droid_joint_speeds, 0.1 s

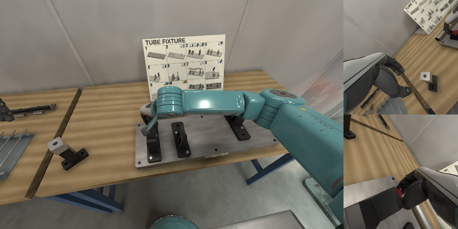R joints 79 22 -82 109 41 -75 58, 483 15 914, 1 0 -100, 87 50 1, 22, tips 14 28 124, 21 66 125, 4 63 125. L joints 143 93 -108 131 88 -79 30, 396 360 1098, 0 0 -100, -98 17 0, 47, tips 15 -16 125, 24 -77 126, 6 -78 125. Torso joints 284. Base. Camera 155 -13 1337, 66 -11 -75, -17 -99 0

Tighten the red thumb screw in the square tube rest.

[-0.02, -0.02, 0.01, -0.01, -0.05, -0.04, 0.08, 0.76, 0.000, 0.000, 0.000, -0.003, 0.010, 0.000, 0.003, 0.011, 0.001, 0.00, 0.00, 0.00, -0.01, 0.00, 0.00, -0.01, 0.51, 0.000, 0.000, 0.000, 0.000, 0.000, 0.000, 0.000, 0.000, 0.000, 0.000, 0.000, 0.000, 0.00]
